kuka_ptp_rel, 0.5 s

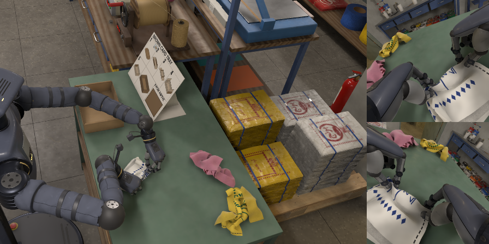R joints 89 36 -112 120 41 -87 137, 509 -141 867, 16 16 -97, 77 -64 1, 1, tips 17 36 125, 22 52 126, 9 50 125, -10 40 61, -21 40 55. L joints 73 11 -80 58 98 -55 -23, 605 -67 867, -20 -11 -97, -43 90 -1, 1, tips 15 -36 124, 27 -50 126, 5 -54 125, -9 -40 58, -21 -41 53. Torso joints 669. Base. Camera 226 -1037 2270, 33 62 -72, 93 -36 11

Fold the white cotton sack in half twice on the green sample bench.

R: PTP_REL {A1 3.77, A2 0.93, A3 2.45, A4 1.76, A5 4.67, A6 -1.77, A7 -2.12}
R: GRIP(0.0)
R: SET_thumb({thumb_x 0.2, thumb_y 1.0, thumb_z -0.6})
R: SET_index({index_x -0.2, index_y -1.4, index_z 0.0})
R: SET_ring({ring_x 0.1, ring_y 1.0, ring_z -3.0})
R: SET_little({little_x -0.8, little_y 0.9, little_z -3.7})
L: PTP_REL {A1 2.70, A2 0.65, A3 1.27, A4 2.02, A5 -0.04, A6 -2.65, A7 2.73}
L: GRIP(0.0)
L: SET_ring({ring_x -0.6, ring_y -2.7, ring_z -1.4})
L: SET_little({little_x -0.3, little_y -1.0, little_z -0.9})
